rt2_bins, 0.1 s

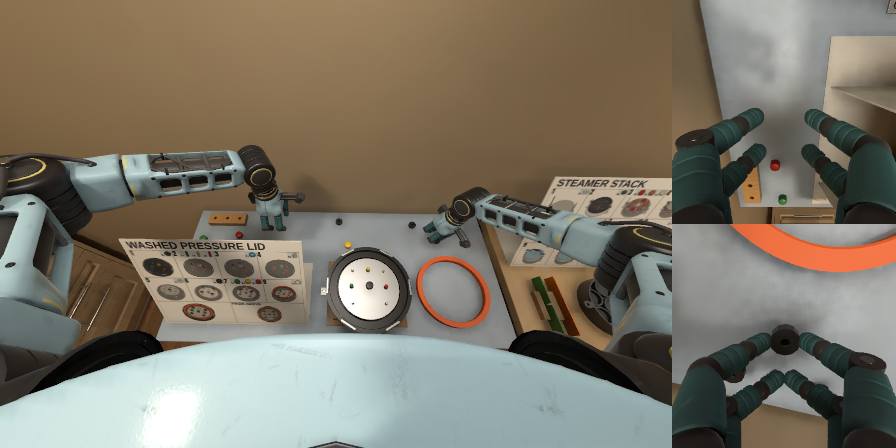R 474 -345 31, 9 3 -100, -34 94 0, 21, tips 19 -17 131, 19 20 131, -19 7 127, -19 -7 127. L 460 170 156, 0 0 -100, -100 3 0, 34, tips 18 25 131, 19 -25 131, -19 -25 131, -19 25 131. Base. Head 0 60. Camera 121 -1 729, 49 0 -87, 0 -100 0

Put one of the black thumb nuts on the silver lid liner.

0 125 134 135 128 128 128 241 128 128 128 128 128 128 128 128 128 128 128 128 128 128 128 128 128 128 178 128 128 128 128 128 128 128 128 128 128 128 128 128 128 128 128 128
